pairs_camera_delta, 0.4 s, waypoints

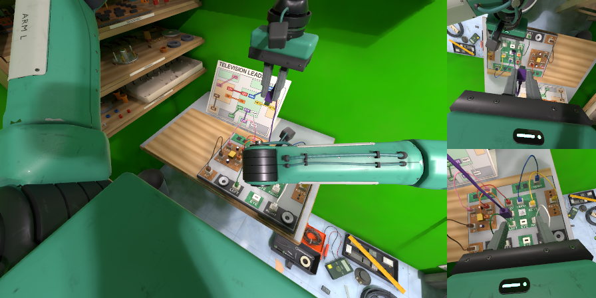R 150 50 559, 36 8 93, 83 43 -36, 55. L 108 -128 406, 0 64 77, -85 -41 34, 17. Base. Head 32 50. Camera 704, 0 -64 -77

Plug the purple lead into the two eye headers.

R: position x=-10 y=+5 z=-4 rotation rx=-0.2 ry=-0.1 rz=+0.0 | L: position x=+28 y=+29 z=-24 rotation rx=-1.0 ry=+0.0 rz=+0.1 grip=-17 | base forward=+0 left=+0 turn_left=+0.0 | head pan=+0.0 tilt=-0.1
